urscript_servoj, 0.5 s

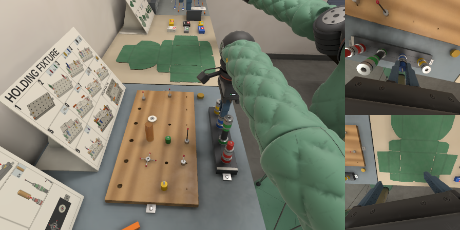R joints 54 90 -27 115 -78 115 -152, 527 -612 274, 0 0 -100, 0 -100 0, 110. L joints 96 19 -91 122 95 -88 88, 523 -120 78, 0 0 -100, -26 -97 0, 17. Torso joints 580. Base. Camera 798 336 516, -17 -72 -67, -98 22 1
servoj([0.9503, 1.5677, -0.4669, 2.0046, -1.3603, 2.0039, -2.6599]) # right
rq_move(0) # right
servoj([1.6682, 0.3231, -1.5862, 2.1239, 1.6499, -1.5354, 1.5409]) # left
rq_move(216) # left
set_torso([0.580])
set_base([0.000, 0.000, 0.0000])

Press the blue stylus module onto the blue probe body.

servoj([0.9517, 1.5637, -0.4658, 2.0019, -1.3617, 2.0084, -2.6596]) # right
servoj([1.6625, 0.3221, -1.5892, 2.1230, 1.6471, -1.5343, 1.5404]) # left
rq_move(255) # left
set_torso([0.579])
set_base([0.000, 0.000, -0.0003])
